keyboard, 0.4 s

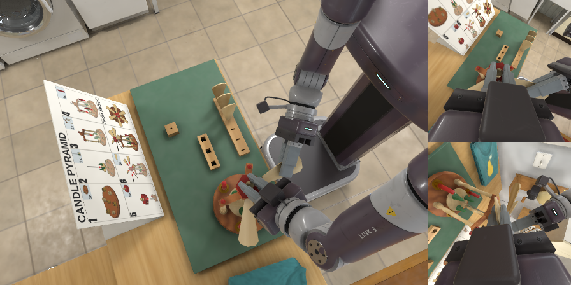R 138 667 175, -24 46 -85, 26 -82 -51, 7. L 53 634 136, -51 64 57, 74 -1 67, 17. Camera 932, -4 94 35, 100 4 0

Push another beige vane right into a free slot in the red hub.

R> a7 s4 x7 L> x17
